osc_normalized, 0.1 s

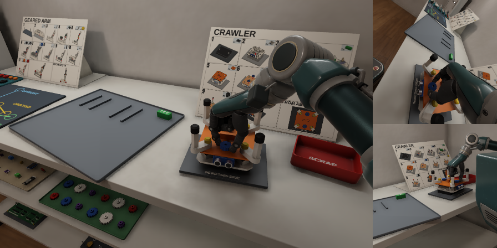R 518 -21 80, -1 0 -100, -5 100 0, 11, tips 16 28 124, 16 64 125, 6 44 63, -10 42 56, -22 41 51. Camera 171 -230 377, 62 59 -53, 68 -73 -1

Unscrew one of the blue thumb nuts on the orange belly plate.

[-0.004, 0.001, 0.001, -0.007, 0.001, -0.211, 0.75, -0.001, -0.009, 0.001, 0.000, 0.014, 0.001, 0.000, 0.000, 0.000, 0.000, 0.000, 0.000, 0.000, 0.000, 0.000]
